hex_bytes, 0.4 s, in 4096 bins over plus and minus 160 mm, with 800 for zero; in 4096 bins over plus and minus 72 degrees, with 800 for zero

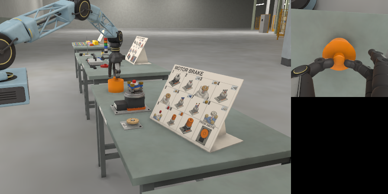R -204 373 1767, 0 100 0, -30 0 95, 27, tips 0 -28 158, 30 95 176, 0 23 160, -30 95 176. Base. Camera 472, 0 28 96, 100 0 0

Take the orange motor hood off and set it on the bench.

7FC7FF7F8800800800B768007B07FA8008F67728008827FE8008F6772800800800
